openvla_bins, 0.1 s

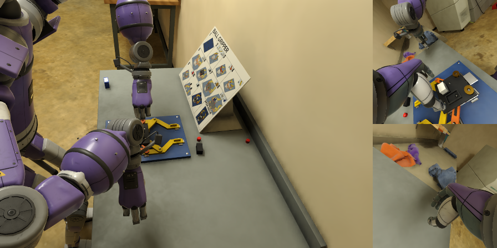R -131 229 672, -10 71 70, 22 70 -68, 28, tips 15 25 124, 24 68 125, 6 69 125, -10 40 66. L -169 -25 886, -10 71 69, -18 -70 69, 52, tips 15 -3 125, 15 -95 126, 6 -43 75, -10 -40 66. Base. Camera 1575, 10 -71 -70

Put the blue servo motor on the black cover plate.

128 128 128 128 128 128 75 128 128 128 128 128 128 128 128 128 128 128 128 125 121 137 128 126 126 103 128 124 128 128 131 128 128 128 128 128 128 128 128 128 128
